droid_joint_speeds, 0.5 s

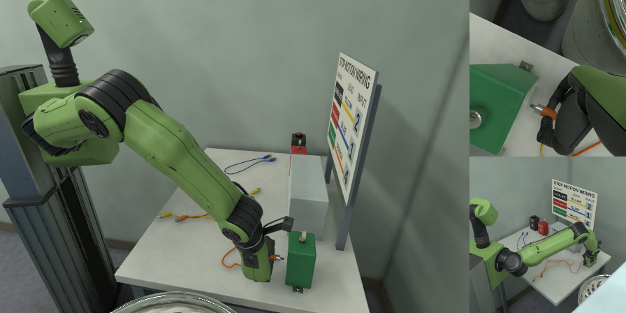R joints -58 139 82 29 -100, 577 -365 900, 46 70 -55, -18 -53 -83, 3, tips 18 34 106, 18 57 108, 6 45 63, -10 43 55. Torso joints 647. Base. Camera 448 -808 1406, 9 89 -45, 99 -11 -2

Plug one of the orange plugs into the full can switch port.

[-0.01, 0.02, -0.03, 0.02, 0.01, 1.00, 0.000, 0.000, 0.000, 0.000, 0.000, 0.000, 0.000, 0.000, 0.000, 0.000, 0.000, 0.000, 0.000, 0.000, 0.000, 0.000]
